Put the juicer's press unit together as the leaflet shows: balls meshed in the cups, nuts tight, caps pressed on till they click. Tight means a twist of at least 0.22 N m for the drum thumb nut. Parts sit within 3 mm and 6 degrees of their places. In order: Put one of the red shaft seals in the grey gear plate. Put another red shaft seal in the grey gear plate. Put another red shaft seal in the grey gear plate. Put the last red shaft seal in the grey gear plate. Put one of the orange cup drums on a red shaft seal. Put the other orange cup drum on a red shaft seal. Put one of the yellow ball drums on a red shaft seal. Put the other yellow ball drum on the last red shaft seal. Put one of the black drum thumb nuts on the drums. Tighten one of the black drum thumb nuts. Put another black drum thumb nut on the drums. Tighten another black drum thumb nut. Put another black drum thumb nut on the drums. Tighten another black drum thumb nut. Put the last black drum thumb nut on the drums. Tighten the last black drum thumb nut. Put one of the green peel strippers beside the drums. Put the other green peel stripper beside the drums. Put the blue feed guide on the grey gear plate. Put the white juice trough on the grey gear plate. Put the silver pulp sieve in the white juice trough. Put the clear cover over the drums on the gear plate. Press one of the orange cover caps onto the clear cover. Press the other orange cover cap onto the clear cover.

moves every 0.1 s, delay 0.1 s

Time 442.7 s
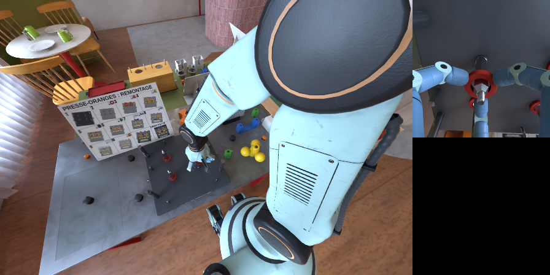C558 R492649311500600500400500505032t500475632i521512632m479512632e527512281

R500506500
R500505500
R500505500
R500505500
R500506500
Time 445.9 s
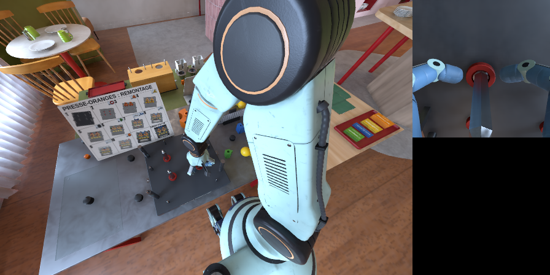C558 R492661311500600500400500505048t500468633i528516633m472516633e519518290

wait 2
R501494499
R501486499
R501478500
R500472501
R500465501
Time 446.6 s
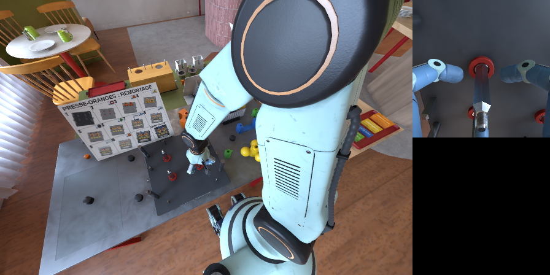C558 R493654311500600500400500505048t500468633i528516633m472516633e523515286

R500459501
R498458502
R496459505
R496464508
R496471509
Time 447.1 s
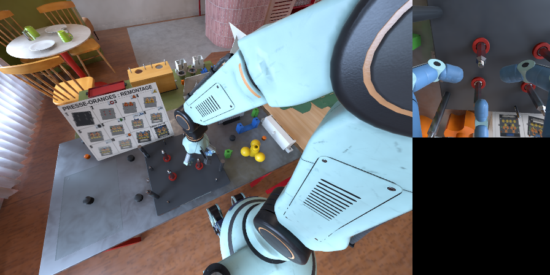C558 R491631313500600500400500505048t500468633i528516633m472516633e536508272

R497479509
R498485507
R499493503
R499498501
hold
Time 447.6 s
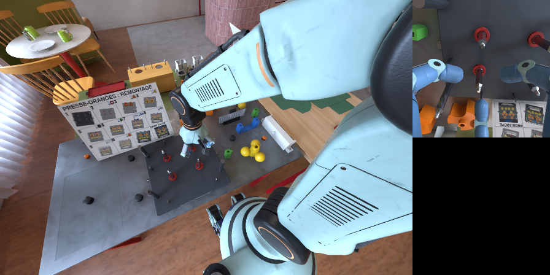C558 R490623316500600500400500505048t500468633i528516633m472516633e540507268

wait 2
Rt500494505i505503505m495503505
Rt500481512i518511513m482510513
Rt500463514i529517514m471517514
Rt500462509i533519509m467519509
Rt500470502
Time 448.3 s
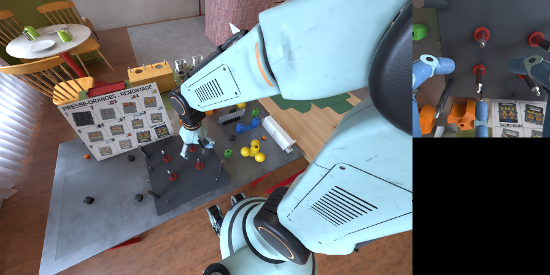C558 R490623316500600500400500505085t500449645i544526645m456525645e540507269

Rt500484499i516509499m484509499
hold
Rt500497499i504502499
R500500501t500501500i500500499m501500500
R498500506500501500500m501499500
